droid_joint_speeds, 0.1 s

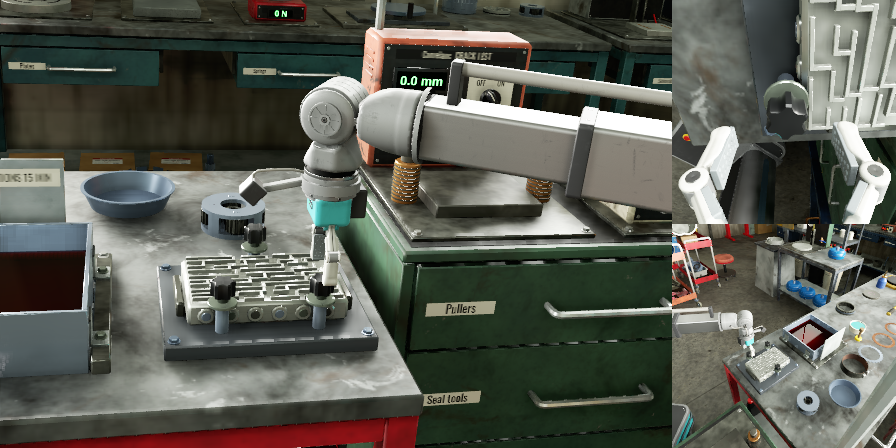R joints 76 156 142 0 -90 149, 234 -756 83, 0 0 -100, -71 -71 0, 59. Torso joints 678. Camera 1067 -254 549, -79 -47 -39, -53 84 8

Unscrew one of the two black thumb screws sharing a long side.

[0.00, 0.000, 0.000, 0.00, 0.00, 0.00, 0.16, -0.041]
